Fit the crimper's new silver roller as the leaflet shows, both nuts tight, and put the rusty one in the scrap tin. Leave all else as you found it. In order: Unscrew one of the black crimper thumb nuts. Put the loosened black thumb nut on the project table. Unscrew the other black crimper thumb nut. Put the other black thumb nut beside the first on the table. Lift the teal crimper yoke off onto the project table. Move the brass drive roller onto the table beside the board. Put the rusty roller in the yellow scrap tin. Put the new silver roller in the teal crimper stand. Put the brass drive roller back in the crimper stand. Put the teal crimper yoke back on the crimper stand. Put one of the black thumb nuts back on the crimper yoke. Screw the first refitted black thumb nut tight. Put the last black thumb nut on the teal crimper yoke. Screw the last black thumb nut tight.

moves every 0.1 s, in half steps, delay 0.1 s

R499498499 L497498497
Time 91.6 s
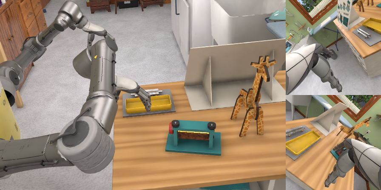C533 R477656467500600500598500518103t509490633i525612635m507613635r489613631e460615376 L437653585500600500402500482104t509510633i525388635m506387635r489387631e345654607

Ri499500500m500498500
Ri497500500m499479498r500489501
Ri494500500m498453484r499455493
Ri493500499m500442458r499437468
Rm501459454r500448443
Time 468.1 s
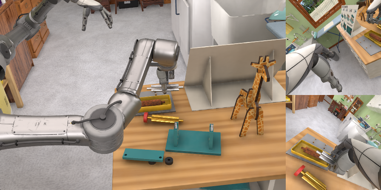C533 R511658496499600500506500600021t515532634i526568635m507569635r489546560e466624398 L437623585500600500402500482104t509510633i525388635m506387635r489387631e345625607

R528496449500506500500t501524492
R531498449500506500500t501524492e499494473
R530498451499506499500t501524492
R524494451499504499500t501524492
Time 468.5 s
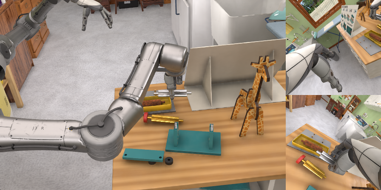C533 R518658486500600500510500599021t515532634i526568635m507569635r489546560e466623392 L437623585500600500402500482104t509510633i525388635m506387635r489387631e345625607

R523494452500504500500t501524492
R525494449500506500500t501524492
R528494449500506500500t501524492
R528494449500506500500t501524492
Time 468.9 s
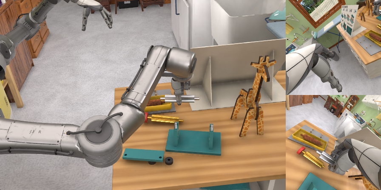C533 R523657476500600500514500599021t515532634i526568635m507569635r489546560e465623386 L437623585500600500402500482104t509510633i525388635m506387635r489387631e345625607

R528494449500506500500t501524492
R530494445t501524492
R525496443500504500500t501524492
R518498445500506500500t501524492
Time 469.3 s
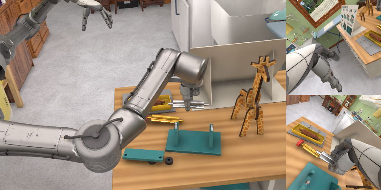C533 R530657465499600500517500599021t515532634i526568635m507569635r489546560e465623381 L437623585500600500402500482104t509510633i525388635m506387635r489387631e345625607

R510500448t501524492
R500500449t501524492e493500467
R496504456t501524492e492502469
R494510469t501524492e494504480
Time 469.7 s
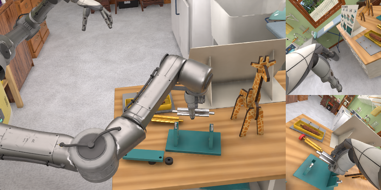C533 R531658454500600500519500598021t515532634i526568635m507569635r489546560e463623373 L437623585500600500402500482104t509510633i525388635m506387635r489387631e345625607

R494516483t501524492
R497518492t501524492
R499514496t501524492
Rt501524492
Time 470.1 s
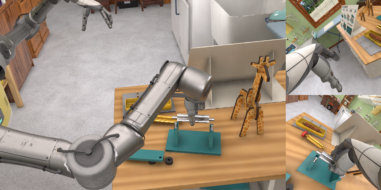C533 R531662453499600500519500598021t515532634i526568635m507569635r489546560e462625372 L437623585500600500402500482104t509510633i525388635m506387635r489387631e345625607

Rt501524492
Rt501524492
Rt501524492
Rt501524492
Rt501524492
Rt501524492
Rt501524492
R499498499t501524492
R500500500t501524492
R501504501t501524492
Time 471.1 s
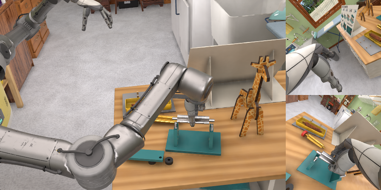C533 R531662453499600500519500598021t515532634i526568635m507569635r489546560e462625372 L437623585500600500402500482104t509510633i525388635m506387635r489387631e345625607

R501506501t501524492
Rt501524492
Rt501524492
Rt501524492i498488496
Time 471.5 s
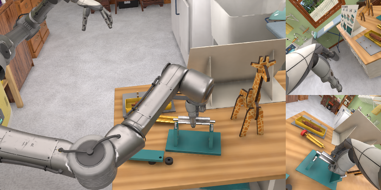C533 R531664453499600500519500598021t515532634i526568635m507569635r489546560e463626373 L437623585500600500402500482104t509510633i525388635m506387635r489387631e345625607

Rt501524492
Rt501524492
Rt501524492
Rt501524492
R497500497t501524492
R496504499t501524492
R496506499t501524492
R496504499t501524492
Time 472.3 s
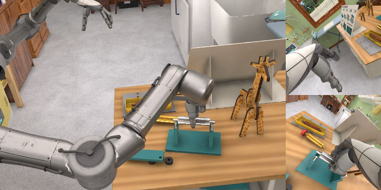C533 R531665453499600500519500598021t515532634i526568635m507569635r489546560e462627373 L437623585500600500402500482104t509510633i525388635m506387635r489387631e345625607

R497504497t501524492
R499506496t501524492
R499506496t500524492
R497506497t500524492
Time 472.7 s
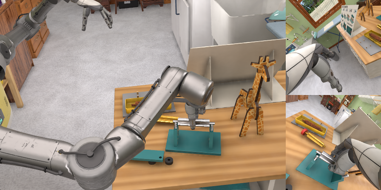C533 R531667453500600500519500598021t515532634i526568635m507569635r489546560e462628373 L437623585500600500402500482104t509510633i525388635m506387635r489387631e345625607

R497506497t500524492
R497506497t500524492
R497508497t500524492
R496508499t500524492
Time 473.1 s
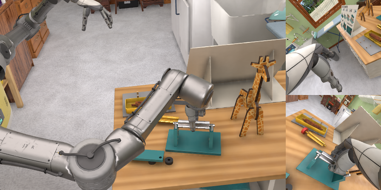C533 R531669453499600500519500598021t515532634i526568635m507569635r489546560e462629372 L437623585500600500402500482104t509510633i525388635m506387635r489387631e345625607

R496508499t500524492
R497508497t500524492
R497508497t500524492
R497510497t500524492
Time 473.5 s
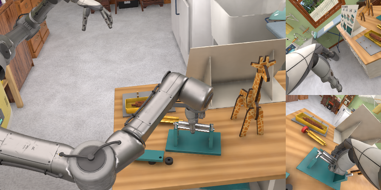C533 R531671453499600500519500598020t515532634i526568635m507569635r489546560e462630372 L437623585500600500402500482104t509510633i525388635m506387635r489387631e345625607

R497510497t500524492
R497510497t500524492
R497510497t500524492
R497510497t500524492
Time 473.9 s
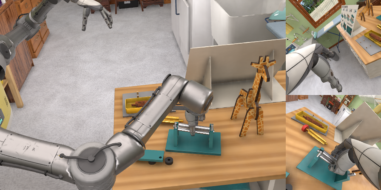C533 R531674453499600500519500598020t515532634i526568635m507569635r489546560e462632373 L437623585500600500402500482104t509510633i525388635m506387635r489387631e345625607

R497510497t500524492
R497510497t500524492
R497508497t500524492
R497506497t500523492
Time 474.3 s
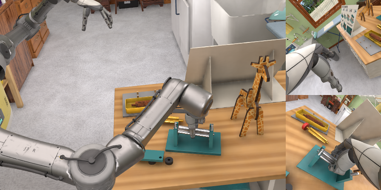C533 R531677453499600500519500598020t516532634i526568635m507569635r489546560e461633373 L437623585500600500402500482104t509510633i525388635m506387635r489387631e345625607

R499506499t500523492
R497506500t500523492
R496504499t500524492
R496504499t500524492
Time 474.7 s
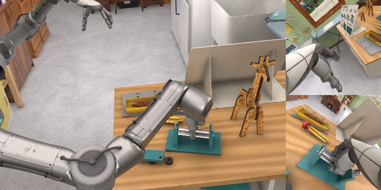C533 R531678453499600500519500598020t515532634i526568635m507569635r489546560e461634373 L437623585500600500402500482104t509510633i525388635m506387635r489387631e345625607

R496504499t500524492
R496504499t500524492
R497504497t500524492
Rt500524492
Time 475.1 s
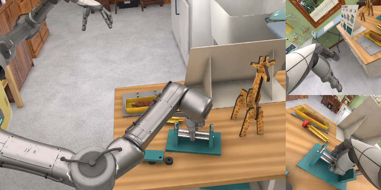C533 R531680453500600500519500598020t515532634i526568635m507569635r489546560e461635373 L437623585500600500402500482104t509510633i525388635m506387635r489387631e345625607

R497504497t500523492
Rt500523492
R499496499t500523492
R499492499t500524492
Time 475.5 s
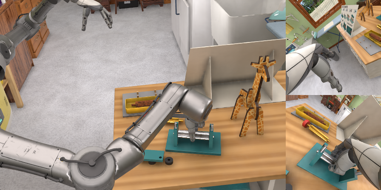C533 R531681453499600500519500598020t515532634i526568635m507569635r489546560e461635373 L437623585500600500402500482104t509510633i525388635m506387635r489387631e345625607

R497492497t500524492
Rt500524492
Rt500524492
Rt500524492
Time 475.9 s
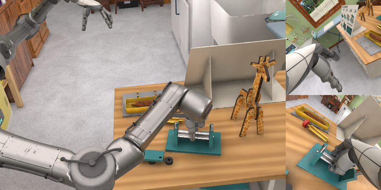C533 R531680453500600500519500598020t515532634i526568635m507569635r489546560e461635373 L437623585500600500402500482104t509510633i525388635m506387635r489387631e345625607

Rt500524492
R497498497t500524492
R497500497t500524492
R497502497t500524492
R499504496t500523492
Rt500523492
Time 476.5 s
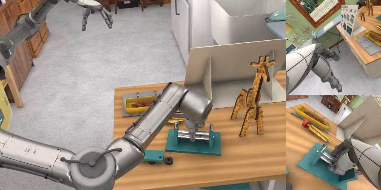C533 R531681453500600500519500598020t516532634i526568635m507569635r489546560e461635373 L437623585500600500402500482104t509510633i525388635m506387635r489387631e345625607

Rt500523492i498487496
Rt500523492
Rt500523492
Rt500523492
Rt500523492
R499500496t500519494i498489496m499491497
Rt500508498i499495499m500496499
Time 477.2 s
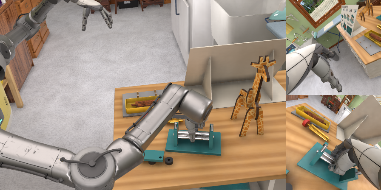C533 R531681453500600500519500598020t516532634i526569635m507569635r489546560e461635373 L437623585500600500402500482104t509510633i525388635m506387635r489387631e345625607

Rt500499500i500501500m501500500
Rm500501500
Rt500499500
Rt500499500i500501500m499500500
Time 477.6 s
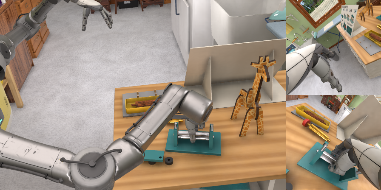C533 R531681453499600500519500598023t515531634i526571636m507571635r489546560e461635373 L437623585500600500402500482104t509510633i525388635m506387635r489387631e345625607

Rt500497500i500502500m500502500
Rt499494500i500507500m500506499r500499502
Rt498491500i500509500m500510499r500499506
Rm500508500r500497507
Rr500498507
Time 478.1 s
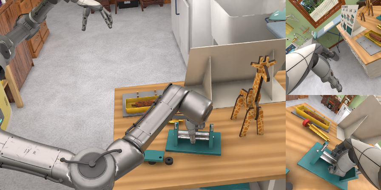C533 R531681452500600500519500598039t514524634i526579636m507579635r489545564e461635373 L437623585500600500402500482104t509510633i525388635m506387635r489387631e345625607

Rr500499505
hold
Rr500500502
hold
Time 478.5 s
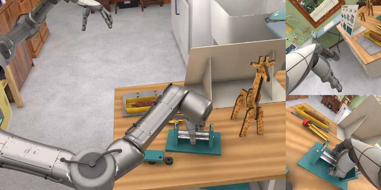C533 R531681453500600500519500598043t514521634i526581636m507581635r489543571e461635373 L437623585500600500402500482104t509510633i525388635m506387635r489387631e345625607

hold
R496490499
R496480499
R497468497
R499460499
